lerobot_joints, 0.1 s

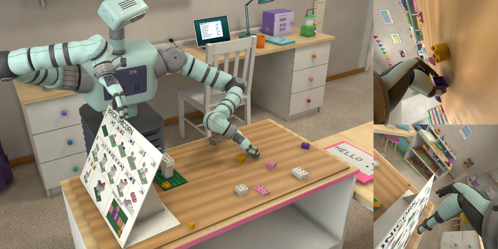R joints 120 73 -77 117 -127 98 -137, 515 -152 331, 3 0 -100, 100 0 3, 81, tips 13 -10 103, 18 89 104, 3 89 105. L joints 42 61 -48 114 43 -119 77, 517 375 30, 1 77 -64, -100 1 0, 16, tips 13 -19 105, 13 -60 105, 5 -37 56. Torso joints 173. Base. Camera 1528 -441 797, -80 41 -45, 47 88 -4
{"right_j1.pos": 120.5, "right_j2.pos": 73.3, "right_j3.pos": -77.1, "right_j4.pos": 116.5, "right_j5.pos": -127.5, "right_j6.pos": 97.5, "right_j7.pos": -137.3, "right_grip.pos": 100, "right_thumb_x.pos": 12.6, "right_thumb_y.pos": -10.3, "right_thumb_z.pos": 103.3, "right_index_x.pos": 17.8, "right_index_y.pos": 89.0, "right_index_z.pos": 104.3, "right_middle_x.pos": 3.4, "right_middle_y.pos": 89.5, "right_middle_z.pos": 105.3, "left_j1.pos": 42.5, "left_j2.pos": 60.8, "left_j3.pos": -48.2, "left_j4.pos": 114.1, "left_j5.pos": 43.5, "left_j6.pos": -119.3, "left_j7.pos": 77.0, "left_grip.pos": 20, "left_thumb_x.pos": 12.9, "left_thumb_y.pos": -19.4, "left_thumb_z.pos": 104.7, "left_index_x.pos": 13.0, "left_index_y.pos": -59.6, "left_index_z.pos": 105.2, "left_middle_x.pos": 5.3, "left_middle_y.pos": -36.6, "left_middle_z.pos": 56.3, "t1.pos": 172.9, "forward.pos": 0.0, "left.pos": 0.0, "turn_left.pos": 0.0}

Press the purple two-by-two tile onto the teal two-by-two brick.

{"right_j1.pos": 120.5, "right_j2.pos": 73.3, "right_j3.pos": -77.1, "right_j4.pos": 116.5, "right_j5.pos": -127.5, "right_j6.pos": 97.5, "right_j7.pos": -137.3, "right_grip.pos": 100, "right_thumb_x.pos": 12.6, "right_thumb_y.pos": -10.2, "right_thumb_z.pos": 103.3, "right_index_x.pos": 17.8, "right_index_y.pos": 89.0, "right_index_z.pos": 104.3, "right_middle_x.pos": 3.4, "right_middle_y.pos": 89.5, "right_middle_z.pos": 105.3, "left_j1.pos": 42.3, "left_j2.pos": 60.6, "left_j3.pos": -47.8, "left_j4.pos": 114.3, "left_j5.pos": 44.0, "left_j6.pos": -118.8, "left_j7.pos": 77.2, "left_grip.pos": 2, "left_thumb_x.pos": 13.6, "left_thumb_y.pos": -25.6, "left_thumb_z.pos": 103.6, "left_index_x.pos": 13.2, "left_index_y.pos": -53.9, "left_index_z.pos": 104.3, "left_middle_x.pos": 5.2, "left_middle_y.pos": -36.6, "left_middle_z.pos": 56.2, "t1.pos": 172.9, "forward.pos": 0.0, "left.pos": 0.0, "turn_left.pos": 0.0}
